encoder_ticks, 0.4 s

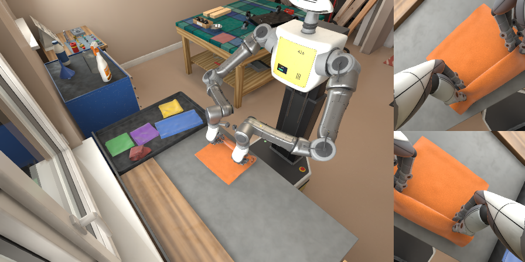R joints 46 29 -56 99 55 -98 66, 545 -76 42, -62 -1 -79, 79 1 -62, 4, tips 16 35 136, 25 54 136, 6 55 136, -11 52 131. L joints 42 31 -54 104 53 -99 68, 527 98 42, -61 -1 -79, -79 -1 61, 6, tips 16 -35 136, 26 -56 135, 7 -58 136, -11 -52 131. Torso joints 763. Base. Camera 1135 614 1061, -37 -59 -72, -81 59 -7
2568,2373,1406,3178,2669,938,2804,4,16,35,136,25,54,136,6,55,136,-11,52,131,2524,2402,1433,3236,2653,917,2819,6,16,-35,136,26,-56,135,7,-58,136,-11,-52,131,763,0,0,2048

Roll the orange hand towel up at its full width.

2560,2385,1397,3210,2606,964,2818,31,14,24,134,25,77,135,6,74,135,-11,73,132,2516,2412,1421,3264,2589,943,2831,32,14,-23,134,24,-75,136,7,-77,135,-11,-74,131,763,0,0,2048
